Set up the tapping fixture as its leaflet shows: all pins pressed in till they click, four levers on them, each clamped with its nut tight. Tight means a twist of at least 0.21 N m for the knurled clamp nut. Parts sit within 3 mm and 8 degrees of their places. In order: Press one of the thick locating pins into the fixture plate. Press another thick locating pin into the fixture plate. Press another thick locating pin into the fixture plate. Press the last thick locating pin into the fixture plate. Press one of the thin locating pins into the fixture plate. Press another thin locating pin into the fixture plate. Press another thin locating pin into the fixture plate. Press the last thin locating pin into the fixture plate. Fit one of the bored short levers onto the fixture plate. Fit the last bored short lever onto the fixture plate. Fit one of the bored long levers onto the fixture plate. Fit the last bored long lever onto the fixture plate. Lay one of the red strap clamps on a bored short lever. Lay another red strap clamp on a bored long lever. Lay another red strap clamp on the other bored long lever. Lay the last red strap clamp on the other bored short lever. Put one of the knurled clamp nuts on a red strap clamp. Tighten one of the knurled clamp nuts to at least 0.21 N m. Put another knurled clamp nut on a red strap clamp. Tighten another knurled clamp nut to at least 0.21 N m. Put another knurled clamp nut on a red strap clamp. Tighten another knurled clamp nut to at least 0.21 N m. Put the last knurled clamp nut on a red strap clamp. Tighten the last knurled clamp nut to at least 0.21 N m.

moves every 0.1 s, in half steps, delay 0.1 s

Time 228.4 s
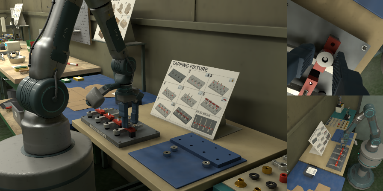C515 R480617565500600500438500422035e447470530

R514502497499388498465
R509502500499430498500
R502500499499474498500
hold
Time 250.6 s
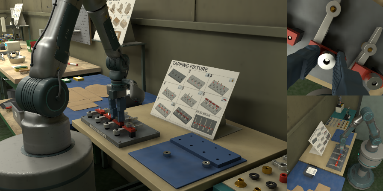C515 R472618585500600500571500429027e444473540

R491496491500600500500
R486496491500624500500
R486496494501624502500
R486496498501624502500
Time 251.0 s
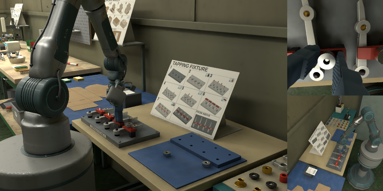C515 R470618584501600500510500401027e443473540

R487496500501624502500
R488496504501624502500
R489496505501624502500
R493496508503624501500
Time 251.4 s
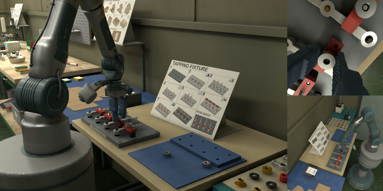C515 R467618585501600499429500430027e442473541

R496496509503624501500
R498496510502626499500
R503496510502626499500
R505496509502624499500
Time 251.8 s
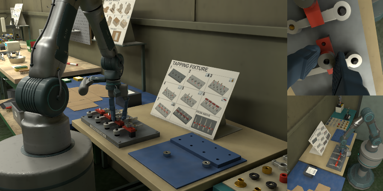C515 R466618589500600499403500523027e442474542

R508496507502624499500
R510496506501624497500
R513496503501624497500
R513496500501624497500
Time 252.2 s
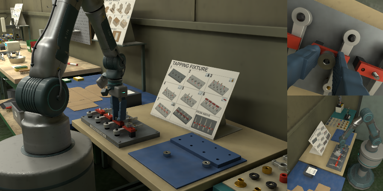C515 R468618591499600499447500585027e442474543

R514496497499624498500
R515496494499624498500
R513496491499624498500
R512496487499624498500
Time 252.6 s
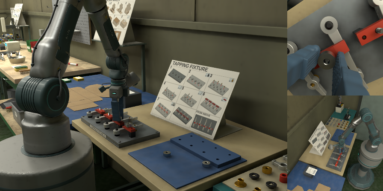C515 R471618591499600500533500594027e444475543

R511496486499624498500
R507496483497624499500
R504496482497624499500
R502496481497624499500
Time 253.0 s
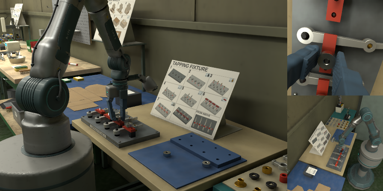C515 R473618589499600501594500533027e445475542

R500496482497616499510
R498496487498574501508
R498496492498528501500
hold
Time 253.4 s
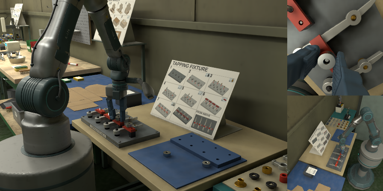C515 R473618586500600501594501467032e445474541

R499498498
hold
hold
hold
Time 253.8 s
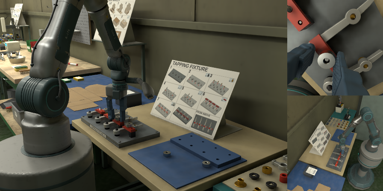C515 R473618586500600500594500467035e445474541

R504494503500450500500
R505492511500400500500
R503494514500378500500
R497496515500378500500
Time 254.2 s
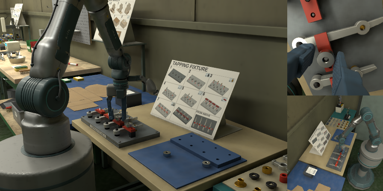C515 R474617588500600500599500512035e445474542

R491498514503376501500
R488498511503376501500
R486498507502378499500
R484496504500378500500
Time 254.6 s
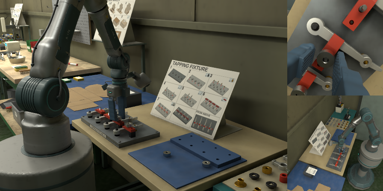C515 R472617591500600499552500585035e444475543

R482496500501378502500
R483498497501378502500
R483498493501378502500
R483498489501378502500
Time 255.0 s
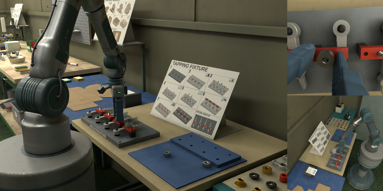C515 R469617591501600499466501594035e442474544

R486496487501378502500
R489498483501378502500
R493498481500378500500
R497498481500378500500
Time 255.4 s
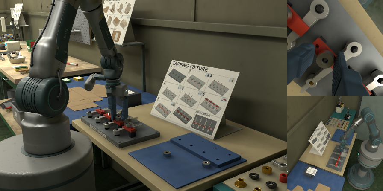C515 R466617589500600500405500532035e441473542

R501496479498378501500
R505498479498378501500
R509498482500376500500
R511498486500376500500
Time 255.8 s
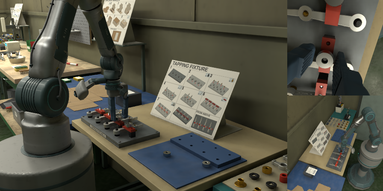C515 R466617585500600500416500446035e441472540

R514498488500378500500
R515498490499378498500
R517498494499378498500
R515498499499378498500
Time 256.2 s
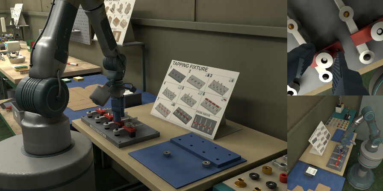C515 R469617583500600501490501401035e442472539

R513500504500378500500
R511500508500386500465
R507500505499426498500
hold
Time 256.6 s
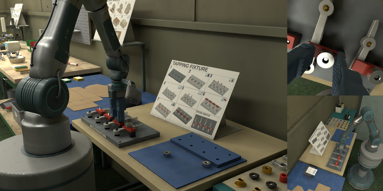C515 R472617585499600500567501426032e444473540

hold
hold
hold
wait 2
R495496491500550500500
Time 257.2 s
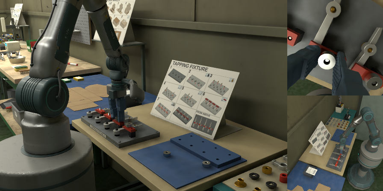C515 R472618585500600500571500429026e444473541

R490496489500600500500
R486496491500624500500
R486496494501624502500
R485496497501624502500
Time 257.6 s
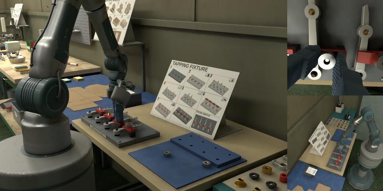C515 R471618585501600500522500402026e443473540

R486496498501624502500
R486496503503624501500
R489496505503624501500
R490496507503624501500
